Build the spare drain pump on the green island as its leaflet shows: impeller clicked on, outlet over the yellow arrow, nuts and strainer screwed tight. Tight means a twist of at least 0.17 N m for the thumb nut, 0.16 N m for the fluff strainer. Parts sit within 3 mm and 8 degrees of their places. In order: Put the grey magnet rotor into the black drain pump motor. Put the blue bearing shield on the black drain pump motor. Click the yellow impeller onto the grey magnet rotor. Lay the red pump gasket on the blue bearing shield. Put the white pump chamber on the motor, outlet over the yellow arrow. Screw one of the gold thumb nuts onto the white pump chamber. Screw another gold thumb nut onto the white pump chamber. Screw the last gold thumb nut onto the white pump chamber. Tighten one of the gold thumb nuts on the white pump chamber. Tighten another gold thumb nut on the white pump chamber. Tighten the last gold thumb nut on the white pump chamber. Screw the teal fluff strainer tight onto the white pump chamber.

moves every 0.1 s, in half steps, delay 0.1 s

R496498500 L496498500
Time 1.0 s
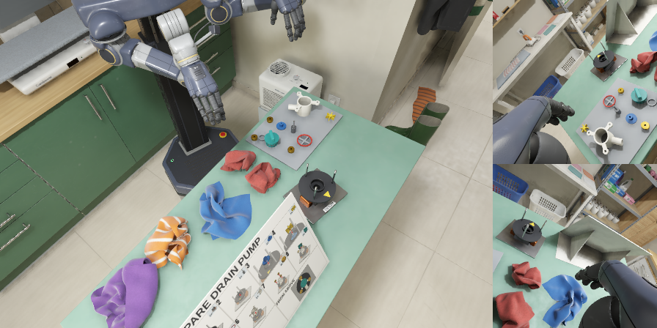C555 R463666418500600500552500414096t515488623i521606624m504606625r487607622l472604602e440682474 L520659497500600500448500586096t515512623i521394624m504394625r487393622l472396602e535664565

R496496500 L496496500
R497488499e500490500 L497488502e500490500
R498478501e500480500 L498478501e500480500
R497468502e500470500 L497468502e500470500
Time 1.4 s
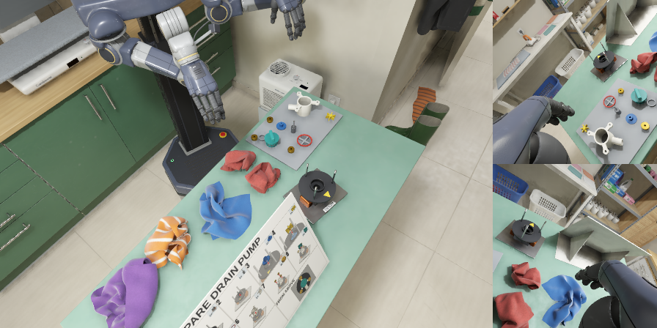C555 R463664418500600500552500414096t515488623i521606624m504606625r487607622l472604602e440681474 L520657497500600500448500586096t515512623i521394624m504394625r487393622l472396602e535663565

R497460502e500462500 L496458500e501462497
R496452500e501454497 L496450500e501454497
R496454500e501456497 L496452500e501458497
R496460500e499460498 L497460502e501464497
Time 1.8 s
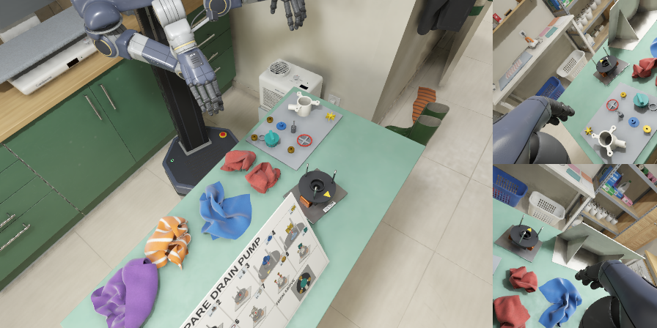C555 R463655418500600500552500414096t515488623i521606624m504606625r487607622l472604602e440672474 L520647497500600500448500586096t515512623i521394624m504394625r487393622l472396602e535654565

R497460502e500462500 L498462501e500464500
R497462502e500464500 L498464501e500464500
R498462501e500462500 L496460500e500464500
R497462499e500464500 L496460500e500464500
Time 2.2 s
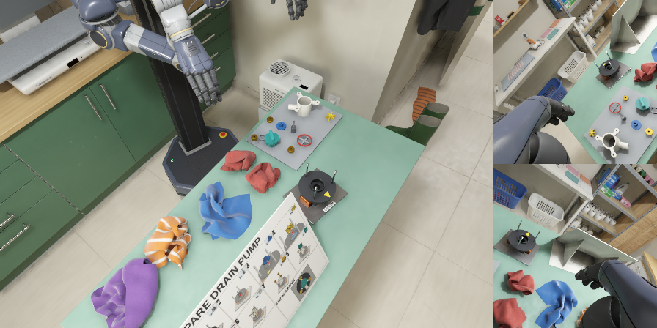C555 R463646418500600500552500414096t515488623i521606624m504606625r487607622l472604602e440663473 L520639497500600500448500586096t515512623i521394624m504394625r487393622l472396602e535645565

R496464500e500464500 L496462500e501466497
R497500502 L497498502
hold
hold
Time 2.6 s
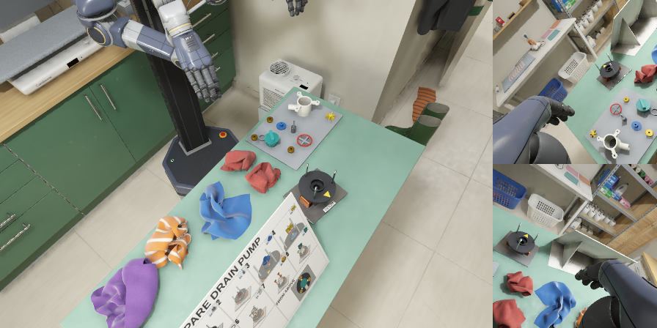C555 R463644418500600500552500414096t515488623i521606624m504606625r487607622l472604602e440660474 L520637497500600500448500586096t515512623i521394624m504394625r487393622l472396602e535642564

hold
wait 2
B503497499
B510491498
B517484497
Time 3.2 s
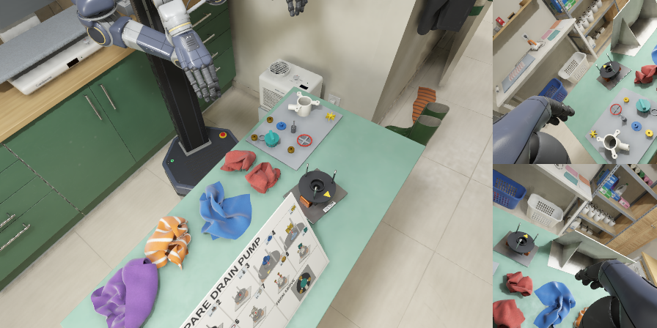C555 R463643418500600500552500414096t515488623i521606624m504606625r487607622l472604602e440660473 L520637496500600500448500586096t515512623i521394624m504394625r487393622l472396602e535642564

B524477496
B530470494
B535465493
L496498498 B540462492
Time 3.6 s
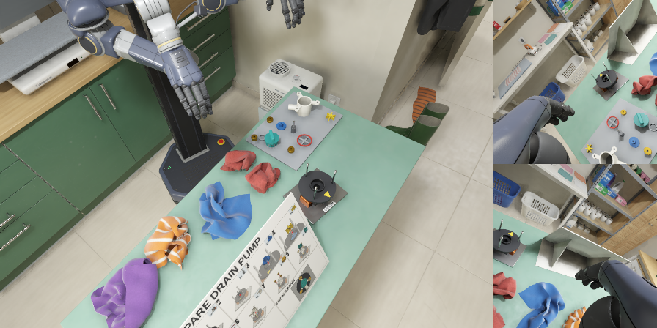C555 R457644400500600500550500414096t515488623i521606624m504606625r487607622l472604602e436660458 L515637478500600500450500586096t515512623i521394624m504394625r487393622l472396602e532642548

B543459491
R499498503 B546456491
B547454491
B547454491
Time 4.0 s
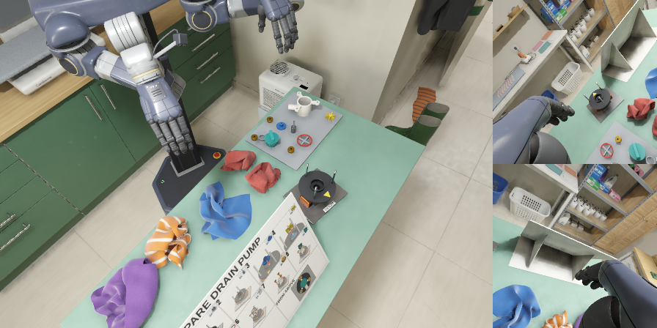C555 R447644372500600500548500412096t515488623i521606624m504606625r487607622l472604602e428660432 L508637448500600500452500588096t515512623i521394624m504394625r487393622l472396602e526642519

B546455491
B545457491
B541460492
B537464493
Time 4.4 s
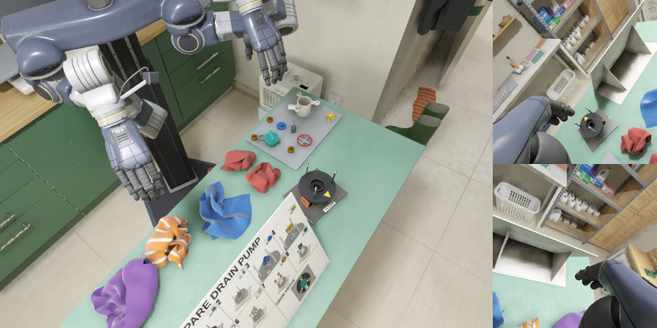C555 R435644343500600500545500411096t515488623i521606624m504606625r487607622l472604602e418660403 L498637417500600500455500589096t515512623i521394624m504394625r487393622l472396602e519642487

B532469494
B526475495
B520481496
B513488497
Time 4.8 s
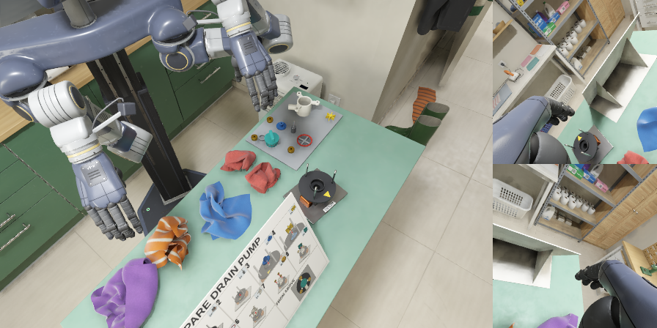C555 R427644324500600500544500410096t515488623i521606624m504606625r487607622l472604602e411660383 L491637397500600500456500590096t515512623i521394624m504394625r487393622l472396602e513642466

B506494498
hold
hold
hold
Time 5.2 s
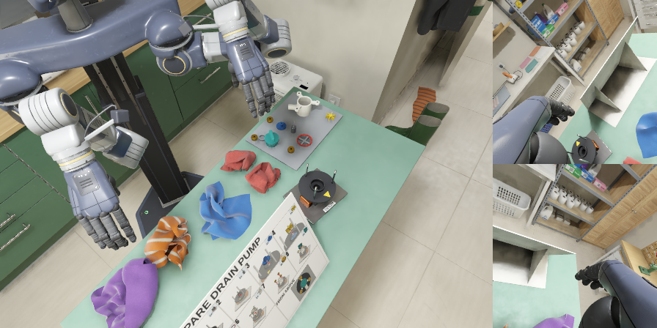C555 R426644322500600500543500410096t515488623i521606624m504606625r487607622l472604602e409660379 L490637395500600500457500590096t515512623i521394624m504394625r487393622l472396602e511642460

hold
hold
hold
hold
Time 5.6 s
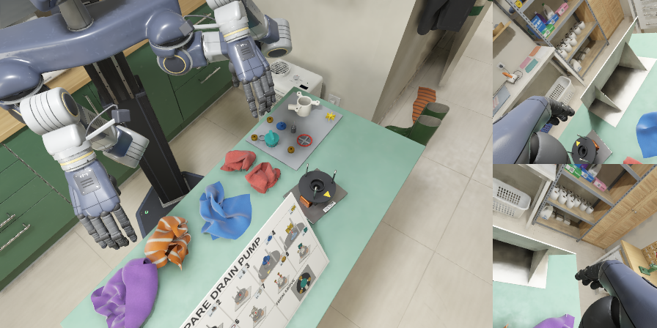C555 R426644321500600500543500410096t515488623i521606624m504606625r487607622l472604602e409660378 L490637394500600500457500590096t515512623i521394624m504394625r487393622l472396602e511642460

L496498505
hold
E501500
E514498
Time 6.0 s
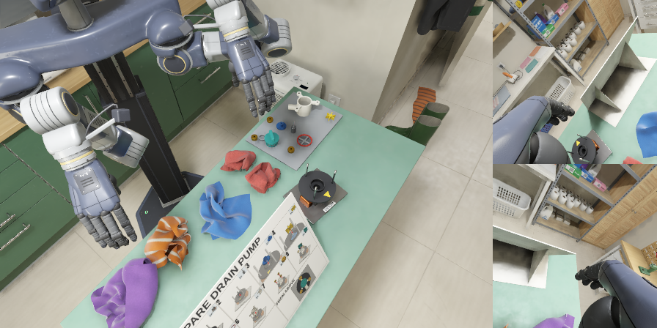C555 R426644321500600500543500410096t515488623i521606624m504606625r487607622l472604602e409660378 L491637394500600500457500590096t515512623i521394624m504394625r487393622l472396602e511642460

E539496
E562493
E569493
E553494
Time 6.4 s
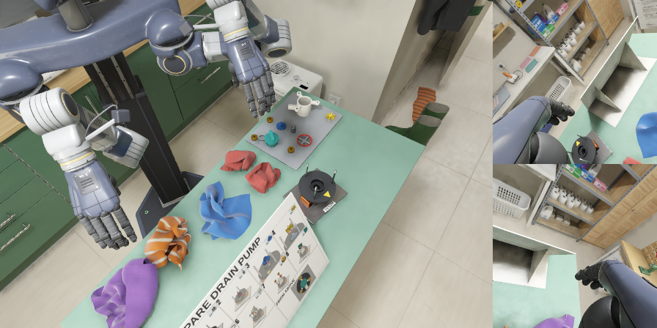C555 R426644321500600500543500410096t515488623i521606624m504606625r487607622l472604602e409660378 L490637394500600500457500590096t515512623i521394624m504394625r487393622l472396602e511642460

hold
hold
hold
hold
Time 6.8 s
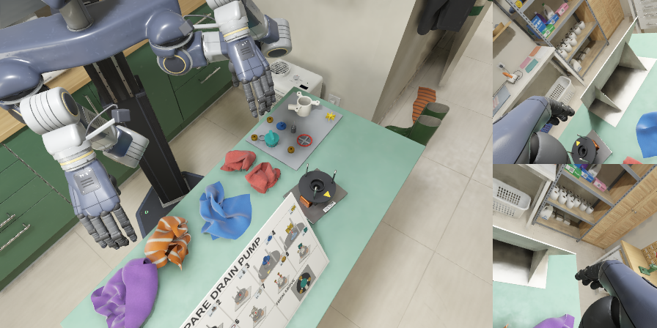C555 R426644321500600500543500410096t515488623i521606624m504606625r487607622l472604602e409660378 L490637394500600500457500590096t515512623i521394624m504394625r487393622l472396602e511642460

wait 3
Lm500503500
Li498500500m500520498r500513502l500503502
Li496500500m500547483r501546492l502524507
Li495500500m502556459r502561468l506556494
Lm502541454r502551450l507562465
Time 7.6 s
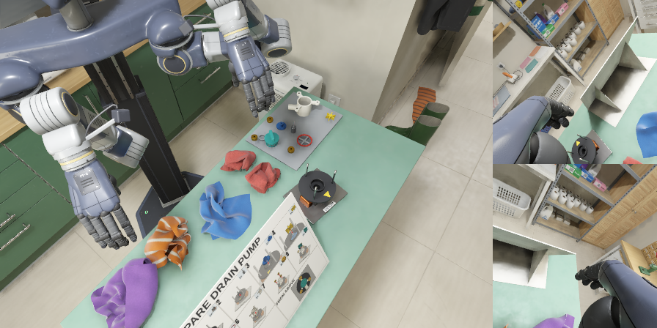C555 R426644321500600500543500410096t515488623i521606624m504606625r487607622l472604602e409660378 L490637394500600500457500590092t515512623i519394624m504416622r488410623l472402605e511642460

Li498500500m502517466r501521456l504540454
Lr501505475l502511463
Ll501499487
Lt500499500i499502500m500500499r501501495l501498494
